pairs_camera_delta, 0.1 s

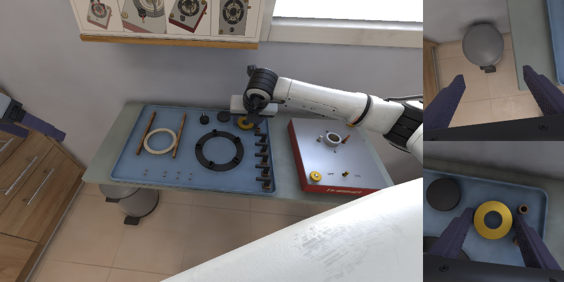R 125 -68 681, 4 23 97, 100 7 -6, 66. L -447 -18 489, 3 35 94, 99 8 -6, 93. Base. Head -20 52. Camera 518, 0 -62 -79

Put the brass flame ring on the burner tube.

R: position x=+0 y=+0 z=+0 rotation rx=+0.4 ry=+0.0 rz=+0.0 grip=-6 | base forward=+0 left=+0 turn_left=+0.0 | head pan=+0.0 tilt=-0.1
